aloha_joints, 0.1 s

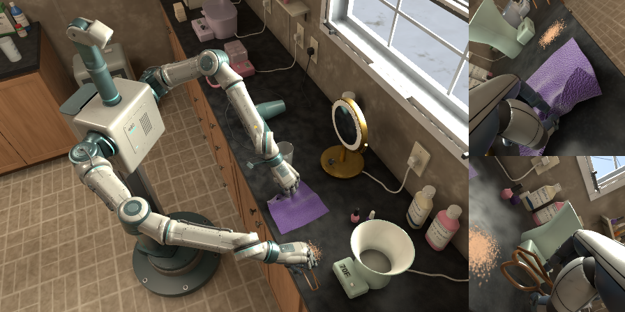R joints 84 30 88 42 -64 -26 -40, 829 -220 81, 51 -8 -86, 70 63 35, 17, tips 15 19 122, 15 69 122, 7 32 70, -8 29 64, -17 31 56. L joints 119 12 31 80 -66 -21 30, 667 63 20, 7 14 -99, -84 54 1, 0, tips 23 -48 118, 21 -63 123, 6 -36 87, -8 -31 78, -19 -32 71. Torso joints 792. Camera 915 -683 1135, -34 57 -75, 91 40 -11
[2.075, 0.203, 0.539, 1.395, -1.151, -0.373, 0.527, 0.00, 0.023, -0.048, 0.118, 0.021, -0.063, 0.123, 0.006, -0.036, 0.087, -0.008, -0.031, 0.078, -0.019, -0.032, 0.071, 1.468, 0.518, 1.528, 0.737, -1.120, -0.445, -0.702, 0.18, 0.015, 0.019, 0.122, 0.015, 0.069, 0.122, 0.007, 0.032, 0.070, -0.008, 0.029, 0.064, -0.017, 0.031, 0.056, 0.792]

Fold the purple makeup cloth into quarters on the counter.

[2.064, 0.200, 0.570, 1.351, -1.133, -0.377, 0.505, 0.00, 0.024, -0.060, 0.111, 0.021, -0.058, 0.123, 0.006, -0.036, 0.087, -0.008, -0.031, 0.078, -0.018, -0.033, 0.071, 1.470, 0.519, 1.526, 0.740, -1.121, -0.445, -0.698, 0.01, 0.015, 0.030, 0.120, 0.016, 0.059, 0.121, 0.007, 0.032, 0.070, -0.008, 0.029, 0.062, -0.017, 0.031, 0.057, 0.792]
